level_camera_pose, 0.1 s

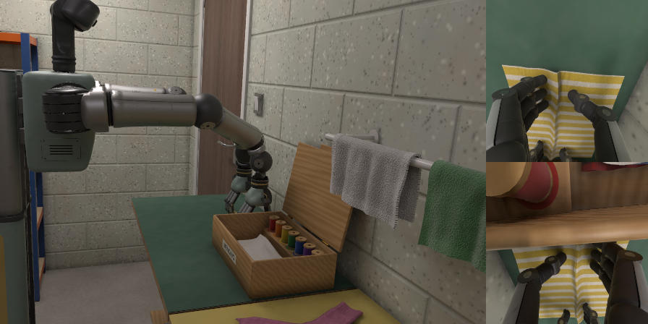R 79 507 1374, 1 100 0, -94 1 -33, 39, tips 0 -10 145, 23 46 148, 0 46 148, -23 46 148. L 27 508 1534, 1 100 0, 94 -1 34, 32, tips 0 10 145, 23 -39 146, 0 -40 147, -23 -37 147. Base. Camera 527, 1 20 98, 100 -6 0
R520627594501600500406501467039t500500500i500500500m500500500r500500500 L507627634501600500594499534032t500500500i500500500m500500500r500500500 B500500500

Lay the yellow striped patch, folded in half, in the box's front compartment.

R521627594502600500406502467022t500500501i500494500m500493500r500494500 L508628634502600500594498534029i500503500m500503500r500502500
